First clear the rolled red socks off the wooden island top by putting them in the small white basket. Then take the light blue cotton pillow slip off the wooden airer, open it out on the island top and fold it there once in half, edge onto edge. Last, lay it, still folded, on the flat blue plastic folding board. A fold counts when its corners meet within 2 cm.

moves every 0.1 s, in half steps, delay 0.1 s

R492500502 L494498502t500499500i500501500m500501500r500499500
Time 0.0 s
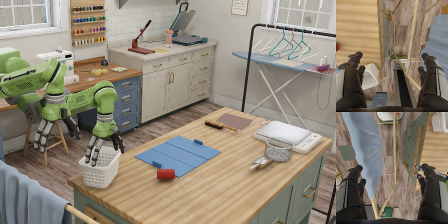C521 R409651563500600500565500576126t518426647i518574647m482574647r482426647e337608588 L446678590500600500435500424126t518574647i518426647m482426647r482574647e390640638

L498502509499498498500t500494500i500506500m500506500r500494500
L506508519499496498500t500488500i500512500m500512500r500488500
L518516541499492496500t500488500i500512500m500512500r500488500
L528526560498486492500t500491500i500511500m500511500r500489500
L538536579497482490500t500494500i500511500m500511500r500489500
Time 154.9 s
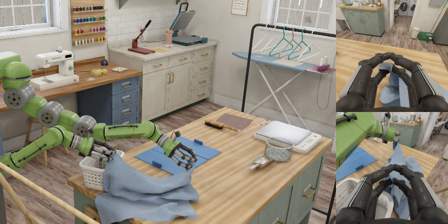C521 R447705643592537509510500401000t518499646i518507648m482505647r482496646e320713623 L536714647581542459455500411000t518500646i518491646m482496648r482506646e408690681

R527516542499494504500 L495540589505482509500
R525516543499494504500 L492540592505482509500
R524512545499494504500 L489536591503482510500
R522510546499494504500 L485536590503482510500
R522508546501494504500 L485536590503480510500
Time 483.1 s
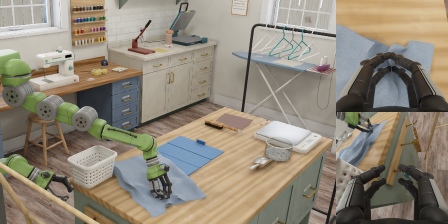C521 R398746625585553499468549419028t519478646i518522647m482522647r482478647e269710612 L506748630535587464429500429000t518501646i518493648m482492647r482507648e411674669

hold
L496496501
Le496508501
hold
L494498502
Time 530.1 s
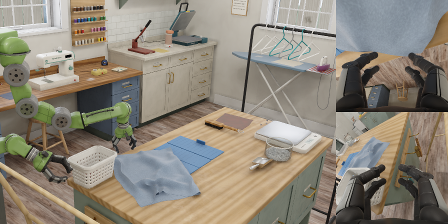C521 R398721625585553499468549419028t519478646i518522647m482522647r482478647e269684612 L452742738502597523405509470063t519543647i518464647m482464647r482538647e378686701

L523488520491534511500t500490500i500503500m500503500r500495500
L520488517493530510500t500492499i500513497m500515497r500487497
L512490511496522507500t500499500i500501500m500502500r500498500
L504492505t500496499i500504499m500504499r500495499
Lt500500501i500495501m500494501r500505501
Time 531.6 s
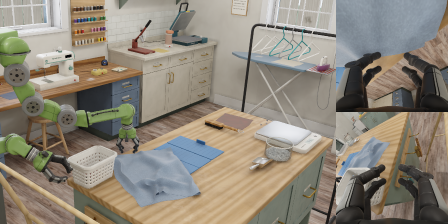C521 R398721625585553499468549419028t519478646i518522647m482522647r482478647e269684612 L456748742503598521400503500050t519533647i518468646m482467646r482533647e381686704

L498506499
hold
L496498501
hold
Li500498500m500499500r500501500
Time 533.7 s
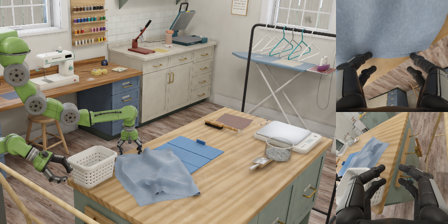C521 R398721625585553499468549419028t519478646i518522647m482522647r482478647e269684612 L459750743501598521400502491080t519546647i518450646m482456646r482544647e385683705

Lt500492499i500516500r500488499
L498502501t500493499
L496502499t500494500i500508500m500504500r500496500
Lr500497500
Lt500497500
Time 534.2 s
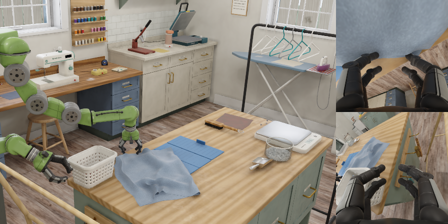C521 R398721625585553499468549419028t519478646i518522647m482522647r482478647e269684612 L459750743500598521401502489055t519535646i518465646m482469646r482531646e386682706

Lt500498500i500504500m500501500
hold
hold
Lt500499500
Lm500501501
hold
hold
Lr500500501
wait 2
L496500499501498496500t500501500i500501501m500499500r500501500
L494500500502498491500t500506500i500495501m500492500r500507500
L494500500502498493500t500512500i500488501m500485500r500515500
L496500499t500515500i500486500m500483500r500517500
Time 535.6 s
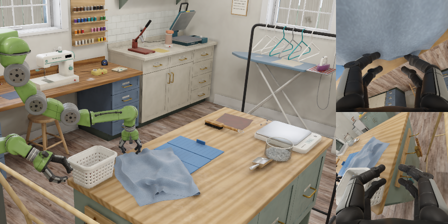C521 R398721625585553499468549419028t519478646i518522647m482522647r482478647e269684612 L459750743504598521401506489054t518535646i518464647m482467647r482534647e384684705

L498500499500500500500t500514501
Lt500511501
Lt500508500m500497500
L496502499501500502500
hold
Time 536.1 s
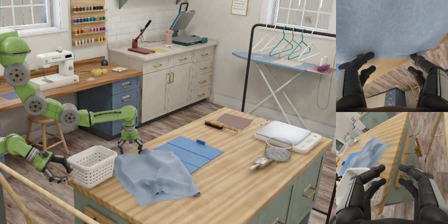C521 R398721625585553499468549419028t519478646i518522647m482522647r482478647e269684612 L459750743503598521401506488082t518550647i518452647m482452647r482548647e384684705

hold
L496500499500500500500t500501500
Li500499500
Lt500499500
hold
Lt500499500
L498500501t500499500
Lt500498501
hold
Lt500501501i500496501m500497500r500503500
L498502501499498502500t500508500i500489500m500491500r500509500
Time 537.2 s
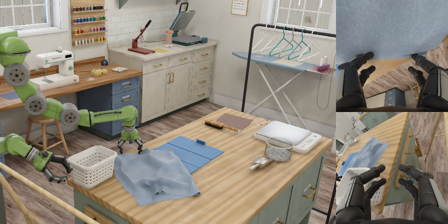C521 R398721625585553499468549419028t519478646i518522647m482522647r482478647e269684612 L459750743502598521401505488083t518551647i518451646m482452647r482548647e384683705

L499504502499496504500t500515499i500482500m500486500r500514500
L501506504499494504500t500516499i500481499r500511500
L503506503501494502500t500508499i500482498
L503506503501492502500t500499500i500487498
L505504503501492502500i500492498
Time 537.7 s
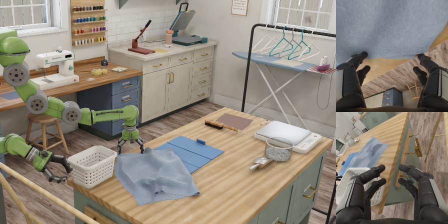C521 R398721625585553499468549419028t519478646i518522647m482522647r482478647e269684612 L459750744500598521401503484117t518566646i518433646m482438647r482562647e387681706

L505502503i500497499
L503502503499494502500i500500499
L503502503501494502500t500497501i500501501m500501500r500499500
L503502503501494502500t500493501i500509503m500507501r500493501
Lt500489502i500517505m500514502r500486502
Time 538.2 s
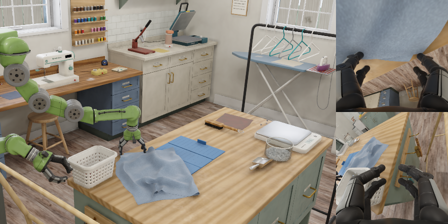C521 R398721625585553499468549419028t519478646i518522647m482522647r482478647e269684612 L461750745498598521402503479118t518563647i518430645m482438647r482561647e390679707

L499502502501498498500t500486502i500523505m500519502r500481502
L494498500502500491500t500490501i500518503m500513501r500487501
L491496498504500484500t500494500i500509501m500504500r500496500
L494496500504500486500i500501499m500498499r500502499
L496500501t500511499i500488497m500482498r500518498
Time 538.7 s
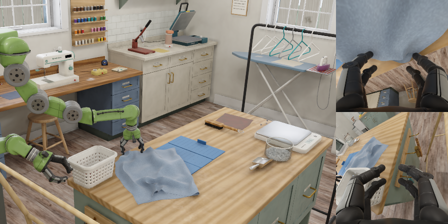C521 R398721625585553499468549419028t519478646i518522647m482522647r482478647e269684612 L461749745505597522403510478087t518553648i518450650m482455649r482545649e385683706

Lt500513498
Lt500515498
Lt501510498
hold
hold
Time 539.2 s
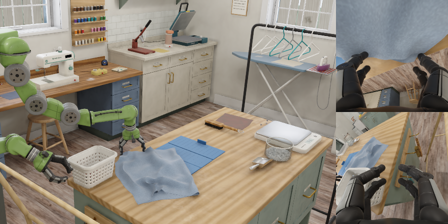C521 R398721625585553499468549419028t519478646i518522647m482522647r482478647e269684612 L461749745506597523403511478113t518567646i518438647m482438647r482562647e385683706

L495490497t500501499
L496478499t500500499
L502466501498498501500t500496501
L509462503494496502500t500495502
L523454506489490505500t500495502
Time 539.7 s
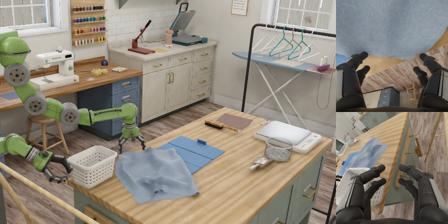C521 R398721625585553499468549419028t519478646i518522647m482522647r482478647e269684612 L462745745505597522403510477112t519567645i518438647m482438647r482562647e386681706

L531452507484486509500
L534450509482486509500
L528458509483488507500
L514472504488494503500
hold
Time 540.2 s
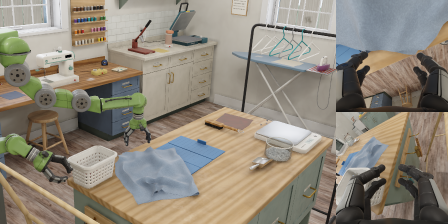C521 R398721625585553499468549419028t519478646i518522647m482522647r482478647e269684612 L469735747497600509406500466109t519563647i518438647m482438647r482562647e400663714

hold
hold
R498492499 L504484499t500498500i500502500m500502500r500498500
R498484501 L511470501t500496500i500504500m500504500r500496500
R498472501 L522448504500498500500t500496500m500504500r500496500
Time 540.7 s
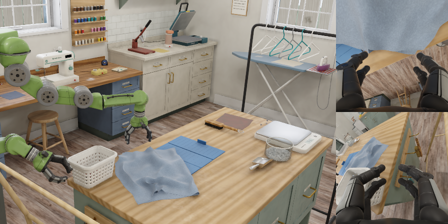C521 R398720625585553499468549419028t519478646i518522647m482522647r482478647e269684612 L470732747497600508406500466107t519562647i518439647m482438647r482561647e401660714

R498460501 L526436505499496498500t500496500i500504500m500504500r500496500e526448509
R498450501 L532430503498490492500i500504500m500504500r500495500e524450510
R496446499 L528442502495482489500t500498500i500504500m500504500
R496444499 L526456503493474483500t500498500i500504500m500505500r500495500
R498444499 L522472504492470481500t500497500i500504500m500505500r500495500
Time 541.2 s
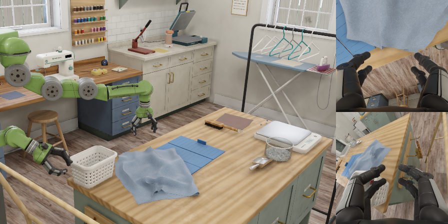C521 R398710625585553499468549419028t519478646i518522647m482522647r482478647e269681612 L479718747502600505410504457096t519557647i518445647m482444647r482555647e405649716

R498442501 L522480504492468479500t500497500i500504500m500505500r500495500
R498444499 L524480503492466479500t500496500i500504500m500505500r500495500
R498444499 L521480502492468479500t500496500i500504500m500505500r500495500
R498444499 L520480503492468479500t500496500i500505500m500505500r500495500
R496444501 L520482503490468480500t500497500i500505500m500505500r500495500
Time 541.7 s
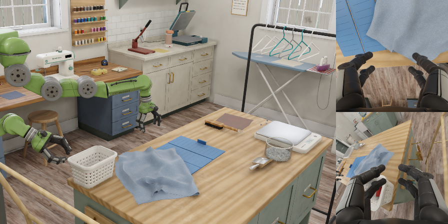C521 R398695625585553499468549419028t519478646i518522647m482522647r482478647e270677612 L486713748518598501427514433085t519552647i518450647m482452647r482548647e403651717

R496444499 L521480502490468480500t500496500i500505500m500505500r500495500
R498442499 L521480502491468478500t500496500i500505500m500505500r500495500
R498444499 L521482502491466478500t500496500i500505500m500505500r500495500
R498448501 L521480502492468479500t500496500i500505500m500505500r500495500
R496454501 L521480502492468479500t500497500i500505500m500505500r500495500
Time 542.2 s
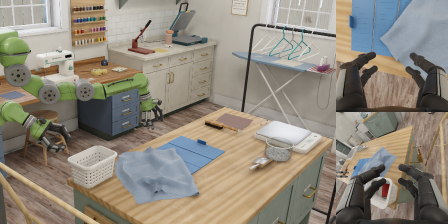C521 R398681625585553499468549419028t519478646i518522647m482522647r482478647e275676613 L493708749536593501454518413073t519546647i518458647m482459647r482541647e400655717

R496466499 L521480500492468479500t500496500i500505500m500505500r500495500
R496478499e509496502 L521482500492468479500t500495500i500505500m500505500r500495500e494524493
R498490499 L523480501492468479500t500495500i500505500m500505500r500495500
L523482500492468479500t500495500i500505500m500505500r500495500
Re526550505 L523480500492466479500t500495500i500505500m500505500r500495500
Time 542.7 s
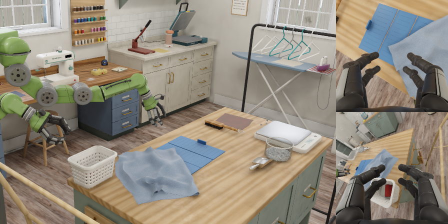C521 R398675625585553499468549419028t519478646i518522647m482522647r482478647e277675613 L500704750550586506484517403059t519539647i518464647m482465647r482534647e398660715

L523480501492466479500t500495500i500505500m500505500r500495500
L521482502492470479500t500495500i500505500m500505500r500495500
L517484501492474481500t500495500i500505500m500505500r500495500
L511486501496480487500t500495500i500505500m500505500r500495500
L506492498498488492500t500495500i500505500m500505500r500495500
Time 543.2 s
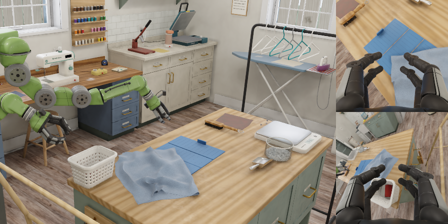C521 R398675625585553499468549419028t519478646i518522647m482522647r482478647e277677614 L507699750561578515513509401045t519532647i518471647m482472647r482527647e397663713

L502494499499494496500t500494500i500506500m500505500r500495500
Lt500494500i500505500m500505500r500495500
Lt500494500i500506500m500505500r500495500
L496498499t500494500i500506500m500505500r500495500
Lt500494500i500506500m500505500r500495500
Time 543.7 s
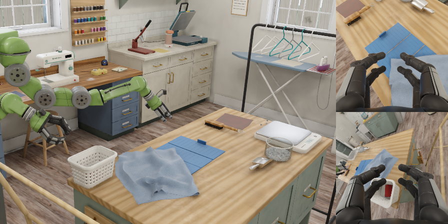C521 R398675625585553499468549419028t519478646i518522647m482522647r482478647e277677614 L508699750562577517517508402028t519523647i518479647m482480647r482520647e397663712

Lt500494500i500506500m500505500r500495500
Lt500494500i500506500m500505500r500495500
R496502499 L496500499t500494500i500506500m500505500r500495500
R496510499e502512501 L496508499t500494500i500506500m500505500r500495500e500512500
R496524499e502526501 L496522499t500494500i500506500m500505500r500495500e500526500
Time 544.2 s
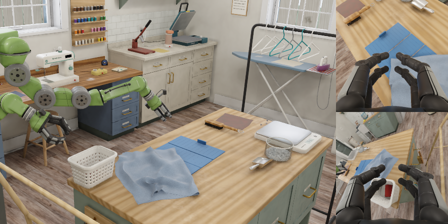C521 R398675625585553499468549419028t519478646i518522647m482522647r482478647e277678614 L507699750562577517517508402010t519514647i518488647m482487647r482513647e397664712

R496538501e502540501 L498538499t500494500i500506500m500505500r500494500e502538499
R498548501e500546500 L498546501t500494500i500506500m500506500r500494500e500544500
R498554499e500550500 L498554501t500495500m500506500r500495500e500548500
R498554499e500550500 L496552501t500494497i500509496m500508496r500492496e500550500
R496548499e500548500 L496546499t500490495i500515493m500513493r500487493e500548500
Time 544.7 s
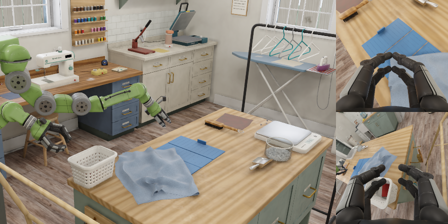C521 R398687625585553499468549419028t519478646i518522647m482522647r482478647e277689613 L507711750562577517517508402000t519507647i518493648m482493647r482507647e397675712

R496544499e502546501 L496542499t500495498i500507497m500506497r500493497e500546500
R496544499e502546501 L498542499i500507497m500506498e500544500
R496542499e502546501 L498540499e502544499
R496544501e502546501 L498542499i500506497m500506498e500544500
R498544501e502546501 L498542499t500496498r500494498e500544500
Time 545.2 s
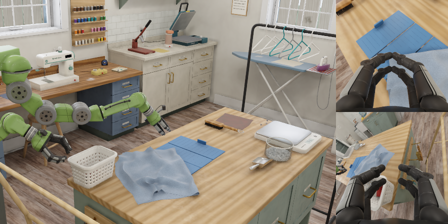C521 R398699625585553499468549419028t519478646i518522647m482522647r482478647e277701613 L507723750562577517517508402000t519506647i518494647m482493647r482506647e397687712

R498544499e502544501 L496542501e500544500
R498538499e502542501 L496536501m500505498e501542502
R496528499e507538502 L496526501r500495497e502536501
R496514501 L498512499
Lt500497498i500506497
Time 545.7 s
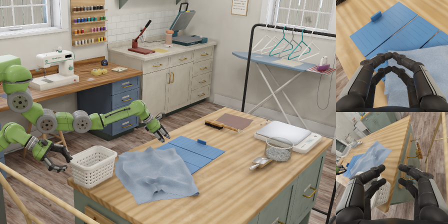C521 R398709625585553499468549419028t519478646i518522647m482522647r482478647e277711614 L507733750562577517517508402000t519506647i518494647m482493647r482506647e397697712

hold
R496500499 Li500505498r500495498
Li500505498
hold
L500508500501500498500
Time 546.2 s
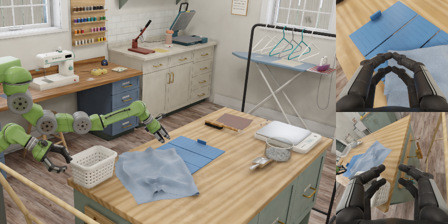C521 R398709625585553499468549419028t519478646i518522647m482522647r482478647e277711614 L507733750562577517517508402000t519507646i518494647m482493647r482506647e397697712

L504524499501500496500
L509538495502500493500m500504498
L512544497502500491500t500497499i500504498
L508540498502500493500r500496498
L504530499501500496500t500498498m500504498
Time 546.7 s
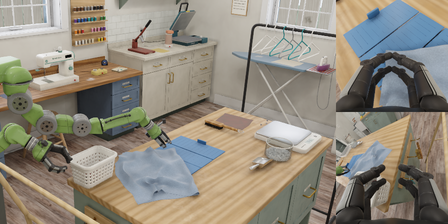C521 R398709625585553499468549419028t519478646i518522647m482522647r482478647e277711614 L510742750566573518517509402000t519507647i518494647m482493647r482506646e397701711

L499520498
L498514499
L496514499
L498512499
L501508502501500498500
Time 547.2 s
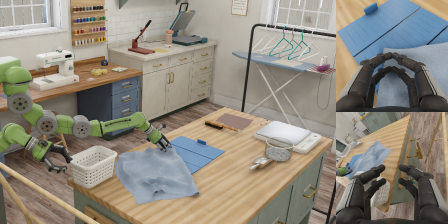C521 R398709625585553499468549419028t519478646i518522647m482522647r482478647e277711614 L511747750566573518517509402000t519507646i518494646m482494646r482506646e397702711

L507502504502502493500t500489495i500516492m500515492r500485492
L513502509502502491500t500477487i500532478m500531479r500469479
L518500511501500489500t500468478i500543464m500542465r500458465
L520500513501500489500m500542466
L520500511503502489500t500469479
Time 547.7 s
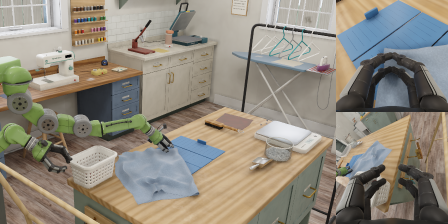C521 R398709625585553499468549419028t519478646i518522647m482522647r482478647e278711614 L515747752571568518517509402000t519505645i518496646m482495645r482504645e398701713

L518500511503502489500i500543465r500459466
L518500511501500489500
L518500511501500489500r500458466
L520500511503502489500t499469479i500544464
L517500509503502489500
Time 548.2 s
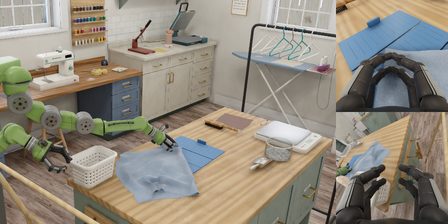C521 R398709625585553499468549419028t519478646i518522647m482522647r482478647e277711614 L521747755578560519517509402000t519504645i518495646m482495645r482504645e401697715

L513500509502500491500
L507500504500500494500m500542467
hold
hold
hold
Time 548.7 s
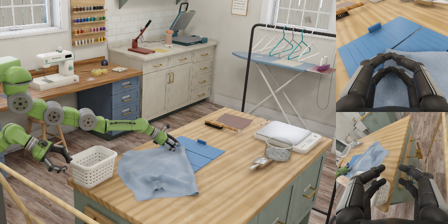C521 R398709625585553499468549419028t519478646i518522647m482522647r482478647e277711614 L524747756580557519517509402000t518504645i518495646m482495645r482504645e403694716

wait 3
L496492499
L493484498
L486470496501500502500
L482460495499500502500
L486466494
